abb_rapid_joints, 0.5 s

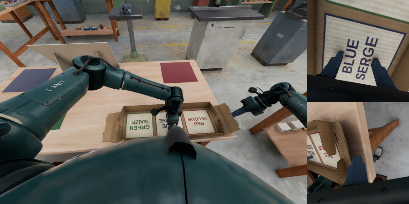R joints 51 48 -57 54 -78 86 -18, 490 -341 43, -14 55 -82, 21 -79 -57, 0. L joints 77 8 -110 85 78 -67 6, 407 -17 15, 0 0 -100, 97 24 0, 60. Torso joints 483. Base. Head 10 52. Camera 101 13 564, 61 11 -79, 17 -98 0
T_ROB_R: MoveAbsJ [51.1,47.5,-57.4,54.1,-77.7,86.3,-17.9], vmax, fine, tool0;
T_ROB_R: g_MoveTo 0.0;
T_ROB_L: MoveAbsJ [77.0,7.7,-110.3,84.9,78.3,-67.4,5.7], vmax, fine, tool0;
T_ROB_L: g_MoveTo 60.2;
Set_torso [482.9];
Set_base [0.0,0.0,0.0];
Set_head [10.0,52.0];

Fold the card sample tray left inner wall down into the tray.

T_ROB_R: MoveAbsJ [51.4,51.1,-57.6,67.5,-78.7,85.0,-7.1], vmax, fine, tool0;
T_ROB_L: MoveAbsJ [75.9,7.3,-110.9,83.5,77.7,-66.5,5.2], vmax, fine, tool0;
Set_torso [482.1];
Set_base [0.1,0.0,0.0];
Set_head [9.9,51.9];
